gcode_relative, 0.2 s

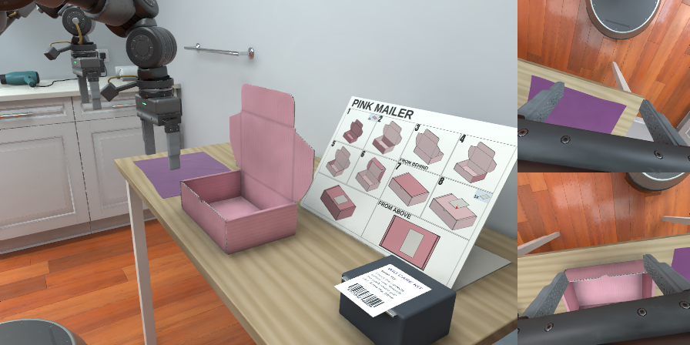R 400 -488 183, 0 0 -100, 0 100 0, 110. L 380 -56 232, 0 0 -100, 0 100 0, 110. Base. Camera 105 -1234 425, 55 76 -34, 81 -58 0

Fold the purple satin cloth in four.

T1 G91 G1 X-1.0 Y-0.9 Z0.6
M100 (base) 24.2 -0.8 -3.8
